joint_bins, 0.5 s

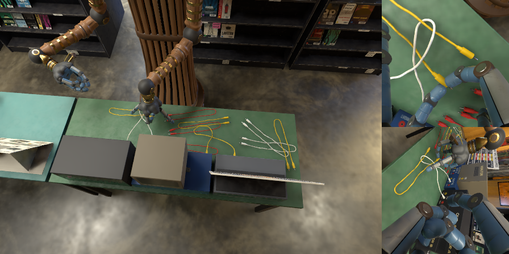R joints -36 -15 72 102 81 -105 -31, 451 -334 1026, 32 86 -40, 87 -10 49, 0, tips 0 15 156, 17 0 179, 0 -24 111, -17 0 179. L joints -7 0 -20 96 0 -90 20, 513 15 839, 9 -5 -99, -99 13 -10, 5, tips 0 13 161, 129 0 171, -1 -12 161, -124 0 174. Torso joints 588. Base. Camera 1104 346 2061, -41 -7 -91, -11 99 -3

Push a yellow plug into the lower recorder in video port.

142 111 69 135 130 174 130 0 128 129 126 128 128 128 128 128 128 128 128 128 134 108 138 153 132 156 66 0 128 128 128 128 128 128 128 128 128 128 128 128 128 128 128 128
